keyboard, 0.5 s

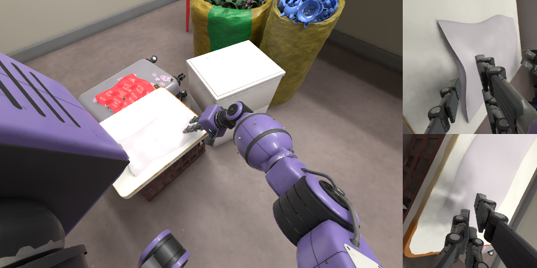R -40 633 441, -64 70 32, -62 -72 31, 4. L -307 631 309, 59 64 48, 50 -77 40, 30. Camera 984, 0 84 54, 100 0 0

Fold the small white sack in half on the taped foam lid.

R> d3 f22 s2 e2 z3 L> d17 f6 w14
